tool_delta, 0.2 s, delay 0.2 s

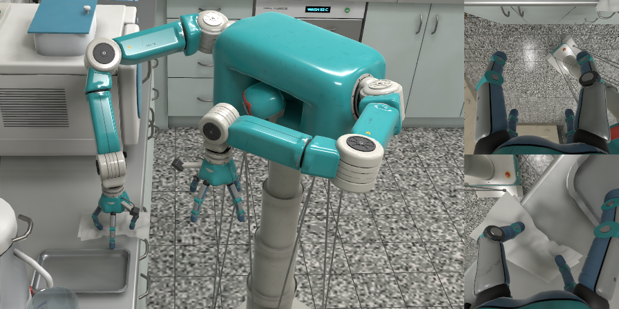R -269 1233 1350, 0 100 0, -100 0 -5, 72, tips 0 -43 123, 98 0 106, 0 43 123, -98 0 107. L 9 938 1118, 0 100 0, -75 0 66, 126, tips 0 73 123, 73 0 123, 0 -73 123, -73 0 123. Camera 1263, 3 58 81, 100 -5 0

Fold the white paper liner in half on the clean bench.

R497511484501500524501t500500500i500500500m500500500r499500499 L500500500500500500500
